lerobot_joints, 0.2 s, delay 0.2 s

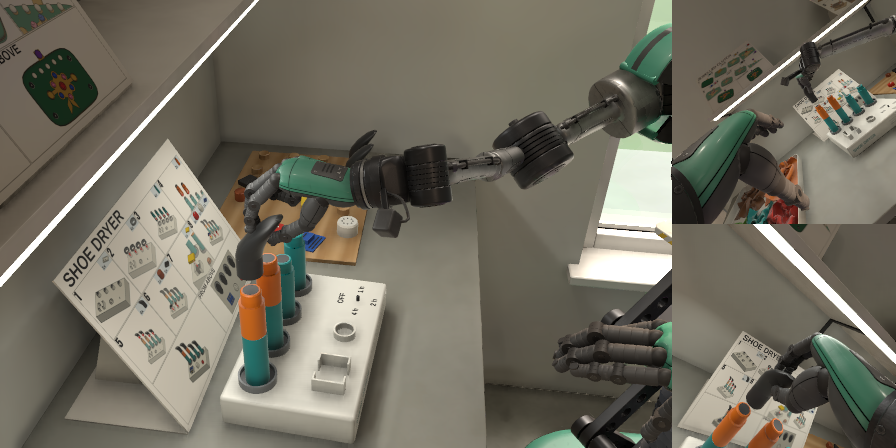R joints 80 -3 -39 46 -27 -76 65, 779 -138 322, 49 -34 -80, 65 -48 60, 16, tips 15 30 124, 24 61 125, 7 61 125, -10 43 56, -22 42 51. L joints 32 43 5 105 91 -65 -33, 553 246 311, 41 -46 -79, -52 59 -62, 96, tips 15 12 123, 21 -106 124, 4 -106 125, -13 -107 122, -28 -104 102. Torso joints 249. Base. Camera 988 580 806, -33 -77 -54, -92 39 1
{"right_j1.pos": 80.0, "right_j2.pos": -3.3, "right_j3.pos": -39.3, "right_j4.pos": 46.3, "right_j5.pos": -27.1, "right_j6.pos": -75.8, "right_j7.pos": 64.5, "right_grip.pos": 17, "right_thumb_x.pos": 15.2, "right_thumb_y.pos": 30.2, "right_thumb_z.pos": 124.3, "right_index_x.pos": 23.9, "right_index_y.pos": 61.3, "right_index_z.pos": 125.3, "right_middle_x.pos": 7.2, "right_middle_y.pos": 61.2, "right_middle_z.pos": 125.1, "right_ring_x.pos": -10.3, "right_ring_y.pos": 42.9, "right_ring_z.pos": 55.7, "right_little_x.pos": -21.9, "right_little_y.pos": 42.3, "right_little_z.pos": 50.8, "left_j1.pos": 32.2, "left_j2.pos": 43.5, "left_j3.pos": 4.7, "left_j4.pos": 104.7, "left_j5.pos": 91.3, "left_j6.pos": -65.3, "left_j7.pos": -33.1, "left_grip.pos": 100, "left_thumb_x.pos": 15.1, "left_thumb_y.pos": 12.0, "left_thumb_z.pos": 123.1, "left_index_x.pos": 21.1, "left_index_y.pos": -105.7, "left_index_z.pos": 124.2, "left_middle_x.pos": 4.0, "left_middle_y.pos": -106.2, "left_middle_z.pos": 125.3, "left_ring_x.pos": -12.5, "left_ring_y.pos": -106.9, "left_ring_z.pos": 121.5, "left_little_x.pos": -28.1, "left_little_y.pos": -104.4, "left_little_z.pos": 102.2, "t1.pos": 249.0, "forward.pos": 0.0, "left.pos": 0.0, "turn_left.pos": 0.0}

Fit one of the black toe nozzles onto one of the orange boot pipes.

{"right_j1.pos": 81.4, "right_j2.pos": -2.1, "right_j3.pos": -46.9, "right_j4.pos": 43.7, "right_j5.pos": -21.5, "right_j6.pos": -75.1, "right_j7.pos": 69.5, "right_grip.pos": 1, "right_thumb_x.pos": 17.2, "right_thumb_y.pos": 51.2, "right_thumb_z.pos": 117.2, "right_index_x.pos": 21.9, "right_index_y.pos": 50.2, "right_index_z.pos": 121.5, "right_middle_x.pos": 5.8, "right_middle_y.pos": 51.3, "right_middle_z.pos": 120.5, "right_ring_x.pos": -10.5, "right_ring_y.pos": 43.2, "right_ring_z.pos": 55.6, "right_little_x.pos": -21.2, "right_little_y.pos": 41.4, "right_little_z.pos": 51.6, "left_j1.pos": 32.0, "left_j2.pos": 43.4, "left_j3.pos": 4.8, "left_j4.pos": 104.6, "left_j5.pos": 91.4, "left_j6.pos": -65.2, "left_j7.pos": -33.3, "left_grip.pos": 100, "left_thumb_x.pos": 15.0, "left_thumb_y.pos": 12.0, "left_thumb_z.pos": 123.1, "left_index_x.pos": 21.1, "left_index_y.pos": -105.7, "left_index_z.pos": 124.2, "left_middle_x.pos": 4.0, "left_middle_y.pos": -106.2, "left_middle_z.pos": 125.3, "left_ring_x.pos": -12.6, "left_ring_y.pos": -106.9, "left_ring_z.pos": 121.5, "left_little_x.pos": -28.1, "left_little_y.pos": -104.4, "left_little_z.pos": 102.2, "t1.pos": 249.4, "forward.pos": 0.0, "left.pos": -0.1, "turn_left.pos": 0.0}
